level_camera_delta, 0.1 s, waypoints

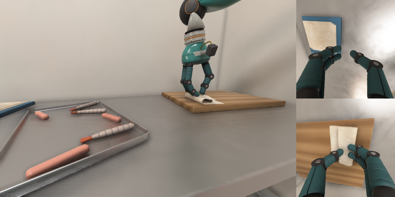R 168 55 385, 18 98 4, -96 18 -22, 10, tips 0 -14 146, 12 13 146, -12 13 147. L -430 19 189, -8 97 23, 29 24 -93, 21, tips 0 20 145, 12 -18 147, -12 -18 147. Base. Head -18 12. Camera 957, 0 21 98, 100 0 0

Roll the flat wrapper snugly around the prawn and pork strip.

R503502500497500509499t500500500i500500500m500500500 L501500500500500499500t500500500i500500500m500500500 B500500500
